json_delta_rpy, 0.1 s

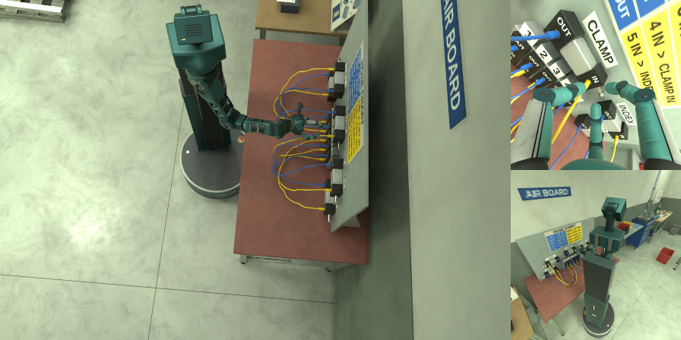R 303 488 323, 27 90 -35, 88 -8 47, 36, tips 0 -27 152, 23 13 152, -22 13 152. Base. Camera 973 -48 2122, -29 10 -95, 25 97 3

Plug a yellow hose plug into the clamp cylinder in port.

{"arm": {"position": {"x": -10.7, "y": -14.5, "z": 8.3}, "rotation": {"roll": 2.2, "pitch": -0.5, "yaw": 1.5}, "grip": 0.47, "thumb": {"thumb_x": 0.0, "thumb_y": -5.3, "thumb_z": -0.4}, "index": {"index_x": 4.9, "index_y": 3.2, "index_z": 0.1}, "middle": {"middle_x": -4.8, "middle_y": 2.7, "middle_z": 0.0}}}
